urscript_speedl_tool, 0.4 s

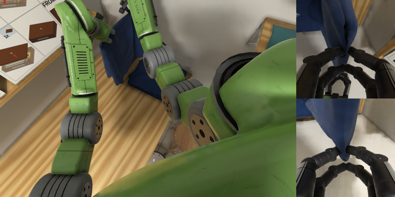R -82 420 726, -11 81 57, -87 -36 35, 2, tips 19 -11 146, 18 7 144, -18 6 144, -18 -5 143. L -181 418 534, 5 73 68, -89 -27 36, 1, tips 19 9 145, 18 -8 145, -18 -6 144, -18 5 144. Base. Camera 1626, 0 89 46, 100 0 0

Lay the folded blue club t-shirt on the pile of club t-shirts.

speedl(in_tool([-0.073, 0.015, 0.063, 0.05, 0.00, -0.01]), a=5) # right
rq_move(255) # right
set_thumb([0.000, 0.000, 0.000]) # right
set_index([0.000, 0.000, 0.000]) # right
set_middle([0.000, 0.000, 0.000]) # right
set_ring([0.000, 0.000, 0.000]) # right
speedl(in_tool([-0.061, 0.014, 0.076, -0.04, 0.01, 0.02]), a=5) # left
rq_move(255) # left
set_thumb([0.000, 0.000, 0.000]) # left
set_index([0.000, 0.000, 0.000]) # left
set_middle([0.000, 0.000, 0.000]) # left
set_ring([0.000, 0.000, 0.000]) # left
set_base([0.000, 0.000, 0.000])
